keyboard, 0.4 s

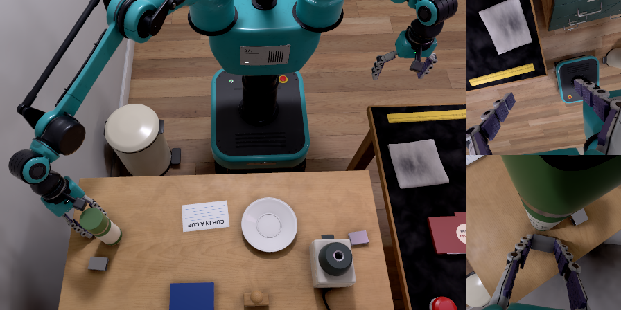R -402 1016 284, 28 93 -25, -67 0 -74, 45. L 443 920 682, 0 100 0, -100 0 -2, 116. Camera 1040, -3 90 43, 100 3 0

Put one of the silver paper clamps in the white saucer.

R> a4 r20 w5 x10
